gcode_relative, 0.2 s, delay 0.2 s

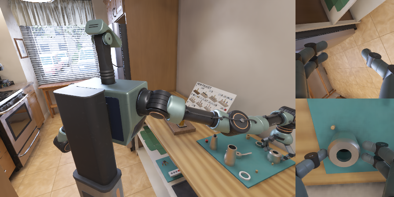R 382 -771 912, 0 1 -100, 72 70 0, 58, tips 0 -38 139, 12 37 141, -12 37 140. L 458 326 800, 69 13 -72, -71 -8 -70, 60, tips 0 39 145, 12 -38 147, -12 -38 146. Base. Camera -434 -426 1498, 84 40 -37, 42 -91 -5

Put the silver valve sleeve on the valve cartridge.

T1 G91 G1 X-0.2 Y0.8 Z-5.0 A0.0 B0.0 C0.0 S61.5
